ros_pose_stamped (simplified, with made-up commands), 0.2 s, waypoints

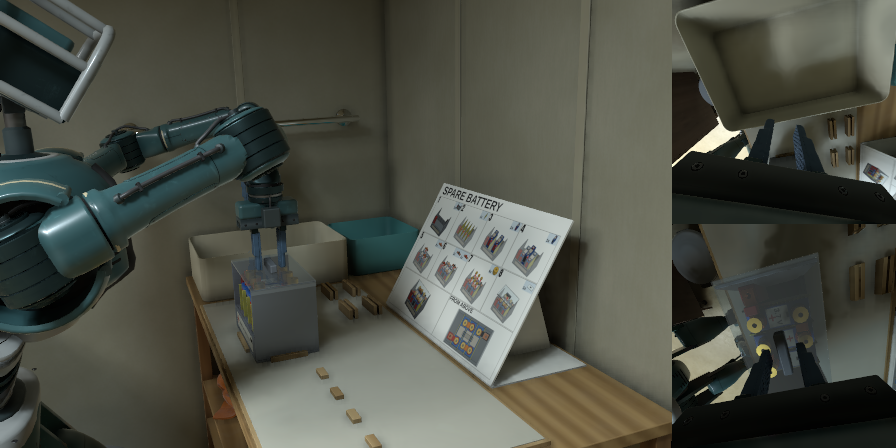R 413 123 946, 0 0 -100, 100 -2 0, 34. L 461 443 1000, 0 -1 -100, 90 -44 0, 28. Base. Camera 158 -999 1289, 32 92 -23, 94 -34 -5
right_pose: {position: {x: 0.4132, y: 0.1228, z: 0.9463}, orientation: {x: -0.713, y: -0.701, z: 0.001, w: 0.001}}
right_gripper: {position: 0.0342}
left_pose: {position: {x: 0.4608, y: 0.4432, z: 1.0000}, orientation: {x: 0.848, y: 0.529, z: -0.003, w: 0.003}}
left_gripper: {position: 0.0279}
base: {forward: 0.0000, left: 0.0000, turn_left: 0.000}

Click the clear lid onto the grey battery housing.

right_pose: {position: {x: 0.4132, y: 0.1228, z: 0.9568}, orientation: {x: -0.713, y: -0.701, z: 0.001, w: 0.001}}
left_pose: {position: {x: 0.4608, y: 0.4433, z: 1.0000}, orientation: {x: 0.848, y: 0.530, z: -0.003, w: 0.003}}
base: {forward: -0.0002, left: 0.0001, turn_left: 0.000}
